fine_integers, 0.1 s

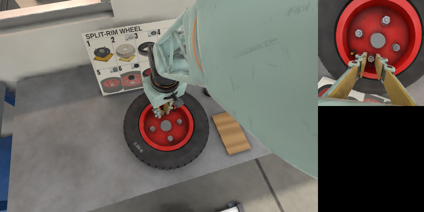R 688 -212 893, 0 0 -100, 5 100 0, 28. Base. Camera 450 -39 1575, 35 -23 -91, -52 -85 1
68757,-21214,89282,851,31378,38,2793,0,0,0

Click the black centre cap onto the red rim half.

68731,-21310,90682,303,31409,-95,2791,-5,-13,-1
